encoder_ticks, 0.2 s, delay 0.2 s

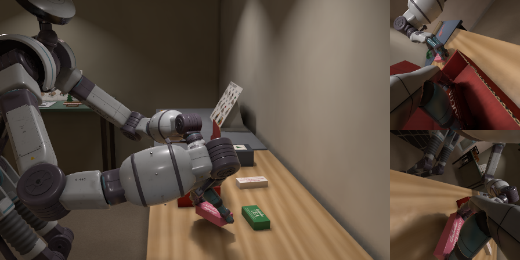R joints 52 49 -11 83 96 -99 -119, 678 -441 59, 37 23 -90, -53 85 0, 112, tips 21 -11 152, 30 122 155, 6 121 154. L joints 73 16 -61 96 52 -63 -35, 695 -182 30, 35 -3 -94, 3 100 -2, 116, tips 21 11 152, 28 -126 155, 5 -123 155. Torso joints 456. Base. Camera 498 -1501 566, 11 97 -23, 99 -12 0
2637,2611,1918,2998,3135,919,691,112,21,-11,152,30,122,155,6,121,154,2874,2229,1357,3138,2641,1334,1646,116,21,11,152,28,-126,155,5,-123,155,456,0,0,2048

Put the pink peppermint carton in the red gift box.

2555,2642,1994,3119,3132,1020,874,97,22,9,156,29,109,155,6,112,154,2876,2227,1353,3135,2635,1330,1647,101,20,-7,157,29,-115,158,6,-116,155,455,0,0,2048
